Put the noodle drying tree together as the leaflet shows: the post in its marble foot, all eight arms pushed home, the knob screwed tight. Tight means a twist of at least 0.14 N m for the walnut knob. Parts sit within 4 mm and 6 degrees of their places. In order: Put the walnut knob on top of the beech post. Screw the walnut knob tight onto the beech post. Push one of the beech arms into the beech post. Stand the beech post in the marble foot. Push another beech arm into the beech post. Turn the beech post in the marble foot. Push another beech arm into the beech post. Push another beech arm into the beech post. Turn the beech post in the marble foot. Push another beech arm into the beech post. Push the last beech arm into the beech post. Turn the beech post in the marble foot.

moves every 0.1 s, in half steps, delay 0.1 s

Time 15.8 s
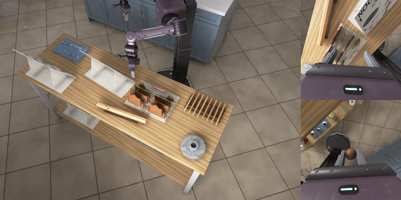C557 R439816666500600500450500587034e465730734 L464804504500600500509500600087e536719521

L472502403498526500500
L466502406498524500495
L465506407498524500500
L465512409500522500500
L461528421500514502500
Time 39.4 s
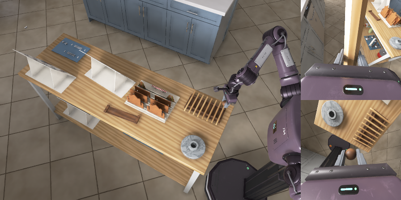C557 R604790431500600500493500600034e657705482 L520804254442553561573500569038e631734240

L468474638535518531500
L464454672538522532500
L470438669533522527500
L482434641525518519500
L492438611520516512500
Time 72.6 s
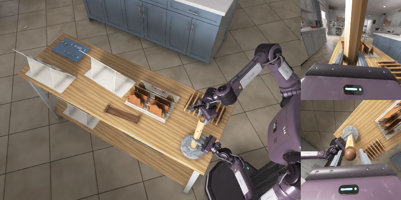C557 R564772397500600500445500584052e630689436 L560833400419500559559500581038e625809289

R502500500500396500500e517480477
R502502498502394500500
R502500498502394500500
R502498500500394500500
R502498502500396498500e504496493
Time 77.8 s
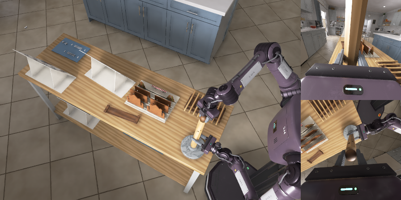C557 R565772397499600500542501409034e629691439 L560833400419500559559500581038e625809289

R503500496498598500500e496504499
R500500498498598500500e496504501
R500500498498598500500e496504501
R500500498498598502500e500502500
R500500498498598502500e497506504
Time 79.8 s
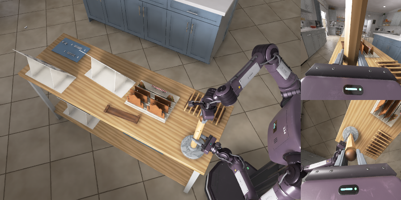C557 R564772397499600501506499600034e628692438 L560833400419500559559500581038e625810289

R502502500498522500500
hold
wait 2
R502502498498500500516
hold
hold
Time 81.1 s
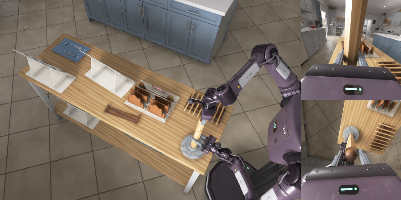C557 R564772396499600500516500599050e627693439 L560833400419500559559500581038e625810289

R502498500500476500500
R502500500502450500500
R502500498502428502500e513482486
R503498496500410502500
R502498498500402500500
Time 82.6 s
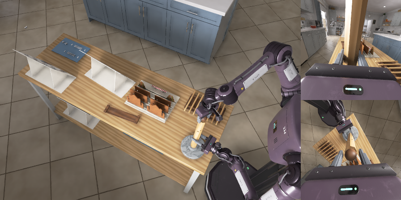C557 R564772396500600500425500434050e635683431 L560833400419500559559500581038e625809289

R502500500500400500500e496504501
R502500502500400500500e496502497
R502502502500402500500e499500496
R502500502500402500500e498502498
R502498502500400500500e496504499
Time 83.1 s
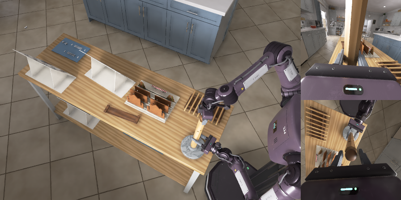C557 R564772396500600500511500401050e635683430 L560833400419500559559500581038e625810289

R502500500500400500500e496504499
R502500500500400500500e498500498
R502500502502400500500e496500497
R500500502502402500500e496502499
R500500500500402500500e498504500
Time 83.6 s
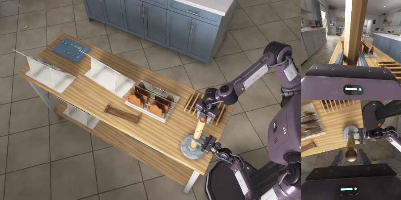C557 R564772397500600501588500452050e635683430 L560833400419500559559500581038e625809289

R500498500500400500500e500502498
R502498500500400500500e501500496
R500498500500402500500e498500498
R500498500500408500500e494502499
R500500500502420500500
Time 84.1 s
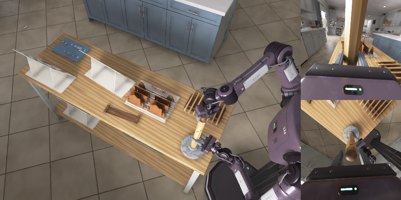C557 R564772397500600500590500543050e635683430 L560833400419500559559500581038e625809289

R500500500500438500500
R502500500500456500500
R504500501500476500500
hold
hold
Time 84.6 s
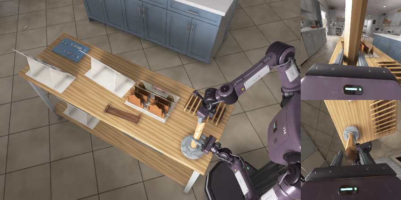C557 R564772397499600500569500572050e637682428 L560833400419500559559500581038e625809289

R500498500500500500493
hold
R502500500
R502500500500502500504
R502500500500502500504
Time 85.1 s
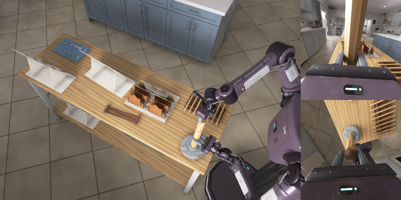C557 R564772397500600500570500572043e637682428 L560833400419500559559500581038e625809289

R502500500500500500504
R502500500500500500504
R502498500500500500504
R502498500500500500504
hold
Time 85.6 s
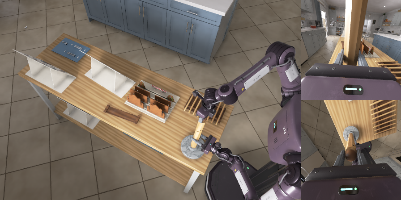C557 R564772397500600501570500572038e637682428 L560833400419500559559500581038e625809289

R502500500500500500504
R502500500500500502504
hold
R502500500500500500500
hold
hold
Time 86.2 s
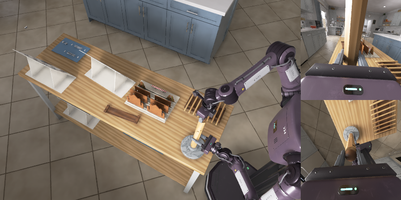C557 R564772397499600501570500572034e637682428 L560833400419500559559500581038e625809289

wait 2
R502500500500522500500
R502500500500546500500
R502500502500568500500
R502500500498586502500
R502500500498592502500
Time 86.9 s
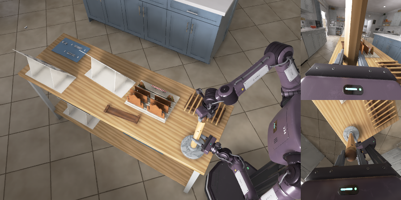C557 R564772397500600501593500538034e635684431 L560833400419500559559499581038e625809289

R502500500500592500500
R502500500500592500500
R502500498500594502500
R502500498500594502500
R504500499498592502500
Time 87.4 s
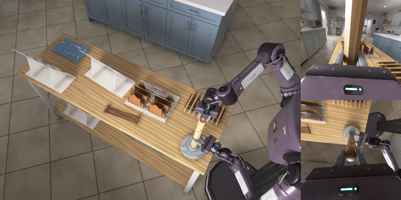C557 R564772397500600501587501451034e630689436 L560833400419500559559499581038e625809289

R504500501498592502500
R502500500500594500500e491510502
R502500498500594500500e499500494
R503500496500592500500e498502498
R503500496498592500500e498502498
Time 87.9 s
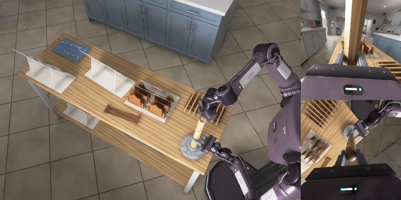C557 R565772397499600501516501401034e628691438 L560833400419500559559500581038e625809289

R502500498498594502500e498502500
R502500500498594502500e498502500
R500500500498592502500e498502498
R500500498498592502500e496504499
R500500498498594500500e496502497
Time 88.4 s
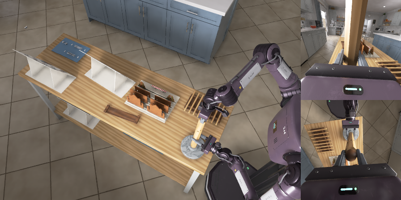C557 R564772396499600501433500426034e628691438 L560833400419500559559500581038e625810289

R500500500498594500500e496502499
R500500500500594502500e496502499
R500500500500594502500e498502498
R500500500500592502500e496504499
R500500500500592502500e498502498
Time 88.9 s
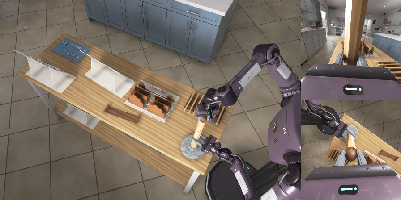C557 R564772396499600501400499507034e628692437 L560833400419500559559500581038e625810289

R500500502500594502500e498502498
R500500502500594500500e496502499
R500500502498594502500e494506501
R500500502498592502500e498504502
R502500502500592500500e498502498
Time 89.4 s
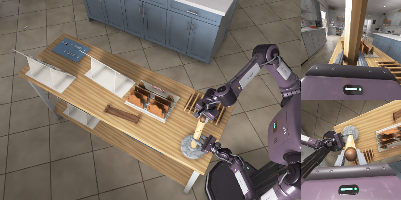C557 R564772396499600501444499583034e628692438 L560833400419500559559500581038e625810289

R502502500500586500500e496502499
R502502500498576500500
R502502502498558500500
R500502502498542500500
R502502500500522500500
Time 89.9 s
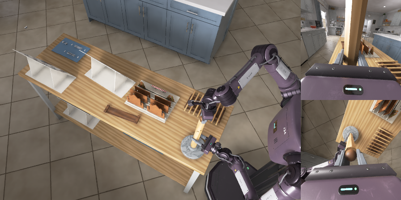C557 R564772397500600501510499600034e626694439 L560833400419500559559500581038e625809289

hold
hold
hold
R500500500500500500516
hold
R502500500
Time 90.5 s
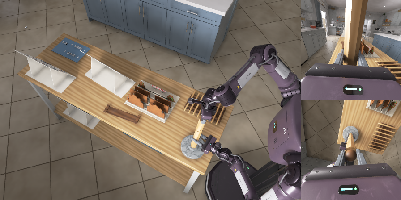C557 R563772397500600501517499599034e626694439 L560833400419500559559500581038e625809289

hold
R502500500
hold
hold
hold
R502500500500476500500e505492495
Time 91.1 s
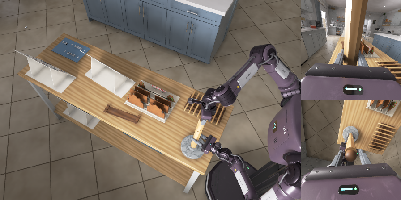C557 R563773397500600501516499599050e626694439 L560833400419500559559500581038e625809289

R502498498500450500500
R502498498500426500500
R502500498500410500500e513484486
R502500498500402500500
R504498499500400500500
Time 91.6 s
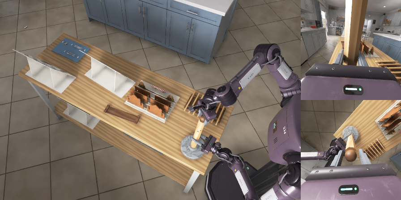C557 R564773396499600501447499584050e629690436 L560833400419500559559500581038e625809289

R504498501500402500500e516480481
R502500500500402500500
R504500501500400500500
R504498501500402500500
R502498500502402500500
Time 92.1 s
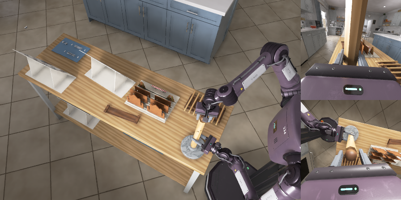C557 R564773396500600500400500505050e634685432 L560833400419500559559500581038e625809289

R502500500502402500500e503496486
R502500500500402500500e499502496
R502498500500402500500e499500496
R502498500500400500500e498500498
R502500500500400500500e494504499
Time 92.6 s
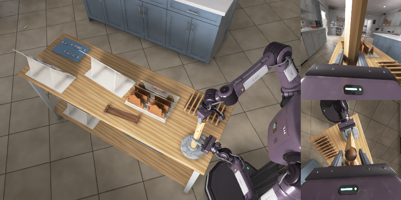C557 R564772396500600500439500421050e635683430 L560833400419500559559500581038e625810289

R502500502500402500500e494504499
R502500502500402500500e499500496
R502498502502400500500e496502497
R502498502502400500500e496502499
R502498502500402498500e496502499
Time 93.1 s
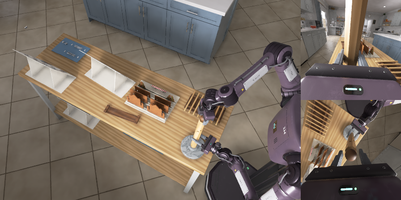C557 R564773396499600501529501404050e635683430 L560833400419500559559500581038e625810289

R502500502500402498500e498502500
R502500500500400500500e496504501
R500500500500402500500e498502500
R500500500500410500500e496502497
R500500502500420500500e496502497
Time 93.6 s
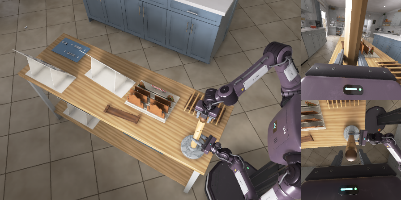C557 R564773397499600501594501466050e635683430 L560833400419500559559500581038e625810289

R502500502500436500500e496504499
R502498500500456500500
R502498500500476500500
hold
hold
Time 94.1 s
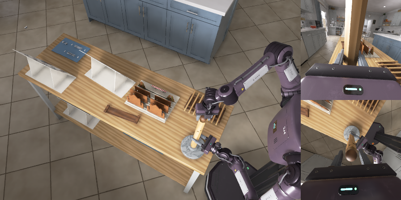C557 R564773397499600501600501502050e636683430 L560833400419500559559500581038e625810289

R502500500500502500493
hold
hold
R502500500500500500504
R502500500500500500493
hold
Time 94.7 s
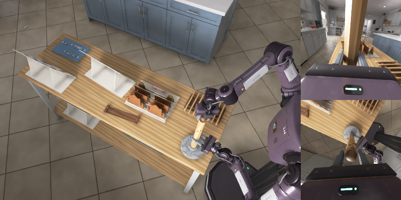C557 R564773397499600501600501501043e636683430 L560833400419500559559500581038e625810289

hold
hold
R502500502500500500493
hold
hold
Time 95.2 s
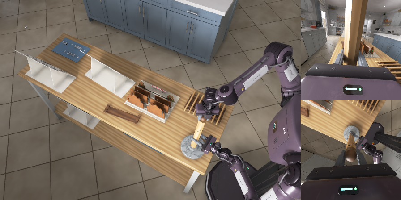C557 R564773397499600501600501501034e636683430 L560833400419500559559500581038e625810289

R502498500
R502498500500500500493
R502498500500500500504
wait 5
R502498500500520500500
R504498501500542500500
R504498501500562500500
R504498499500576500500
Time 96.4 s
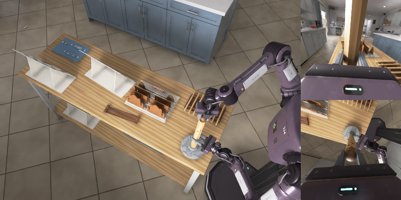C557 R564773397500600501596501472034e634685432 L560833400419500559559500581038e625810289

R504500499500582500500
R502500498498582502500
R502500498498578502500
R502500500500568500500
R502500500500552500500
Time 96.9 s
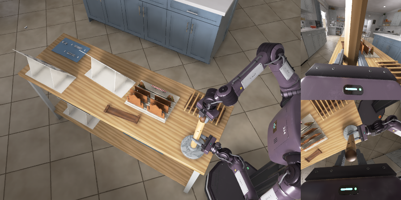C557 R564773397499600501552501414034e630689436 L560833400419500559559500581038e625810289

R502500498500538500500
R502500498500520500500
hold
R502500500
hold
R502500500498506500500
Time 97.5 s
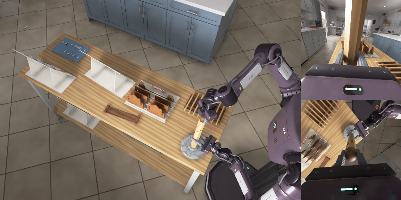C557 R564773397499600501536501407034e629690437 L560833400419500559559500581038e625810289

R502500500498538500500
R502498500500574502500
R502500498500588502500e493506503
R500500498498590502500e496502497
R501500496498590502500e496502497
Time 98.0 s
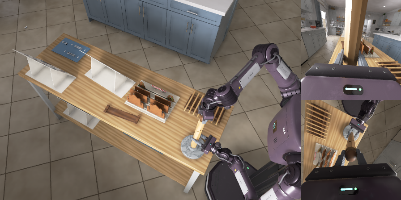C557 R564773396499600501481501402034e628692438 L560833400419500559559500581038e625810289

R500500498498584502500e496502497
R500500500500552500500
hold
hold
hold
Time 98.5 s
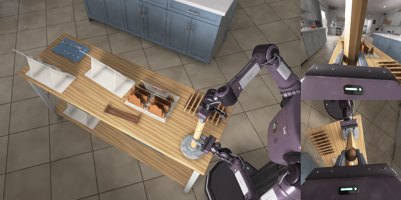C557 R564773396499600501437500423034e628692438 L560833400419500559559499581038e625810289

R502498500500532502500e498500500
R502498498500564502500e500500500
R502498498498574502500e498500498
R500498498498576502500e498500498
R500500500500576502500e498502498
